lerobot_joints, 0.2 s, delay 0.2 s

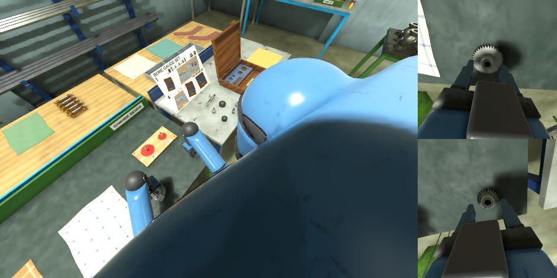R joints 7 -8 120 0 -112 -7, 373 -250 58, 0 0 -100, 0 -100 0, 60. L joints -32 -3 115 0 -112 32, 359 42 57, 0 0 -100, 0 -100 0, 60. Torso joints 755. Base. Camera 75 -49 804, 34 -37 -87, -74 -67 0
{"right_j1.pos": 6.6, "right_j2.pos": -7.9, "right_j3.pos": 120.2, "right_j4.pos": -0.2, "right_j5.pos": -112.2, "right_j6.pos": -6.7, "right_grip.pos": 64, "left_j1.pos": -31.8, "left_j2.pos": -2.6, "left_j3.pos": 114.7, "left_j4.pos": 0.0, "left_j5.pos": -112.0, "left_j6.pos": 31.8, "left_grip.pos": 64, "t1.pos": 755.4, "forward.pos": 0.0, "left.pos": 0.0, "turn_left.pos": 0.0}

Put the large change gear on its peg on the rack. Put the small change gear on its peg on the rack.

{"right_j1.pos": 6.9, "right_j2.pos": -8.5, "right_j3.pos": 117.0, "right_j4.pos": 0.2, "right_j5.pos": -108.7, "right_j6.pos": -7.3, "right_grip.pos": 64, "left_j1.pos": -31.6, "left_j2.pos": -3.4, "left_j3.pos": 111.8, "left_j4.pos": 0.0, "left_j5.pos": -108.4, "left_j6.pos": 32.1, "left_grip.pos": 64, "t1.pos": 755.5, "forward.pos": -0.1, "left.pos": 0.1, "turn_left.pos": 0.0}
